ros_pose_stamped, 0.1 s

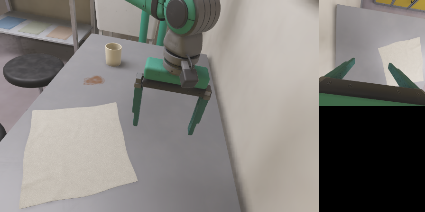R 764 109 210, 0 0 -100, 0 -100 0, 128. Camera 1142 65 583, -77 5 -64, -7 98 16
pose: {position: {x: 0.7636, y: 0.1094, z: 0.2096}, orientation: {x: 1.000, y: 0.000, z: 0.000, w: 0.000}}
gripper: {position: 0.1280}

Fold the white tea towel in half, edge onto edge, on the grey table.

gripper: {position: 0.1249}
